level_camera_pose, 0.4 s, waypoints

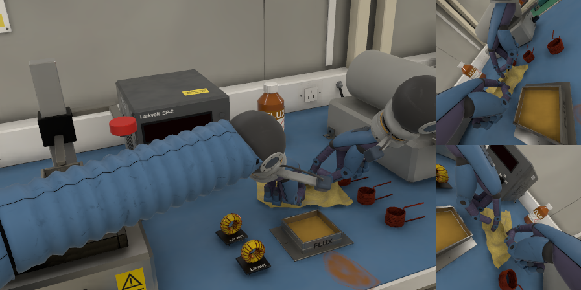R 217 444 700, -4 100 6, -56 -7 83, 0, tips 35 90 107, 29 118 142, 6 31 68, -9 29 61. L 94 458 645, 3 100 7, -37 8 -92, 0, tips 34 -90 106, 30 -121 141, 6 -31 68, -9 -28 61. Camera 463, -2 43 90, 100 5 0
R554611425496600506444493583000t500500500i500500500m500500500r500500500 L523615411503600507463508408000t500500500i500500500m500500500r500500500

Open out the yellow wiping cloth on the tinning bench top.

R555613424496600505444493583000i500501499r500499502 L523615411502600506463506407000i499508503
